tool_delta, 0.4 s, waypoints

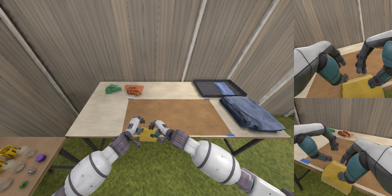R 35 674 377, -50 86 12, -10 -20 98, 30, tips 21 32 153, 30 83 155, 6 83 154. L -35 654 412, 41 81 42, 0 47 -89, 30, tips 21 -32 153, 30 -82 155, 6 -83 155. Base. Head 0 42. Camera 1549, 0 67 74, 100 0 0

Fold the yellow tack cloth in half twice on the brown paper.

R475540465480486530501t500499500i500500500m500500500 L500499499500500500499t500500500i500500500m500500500 E500500
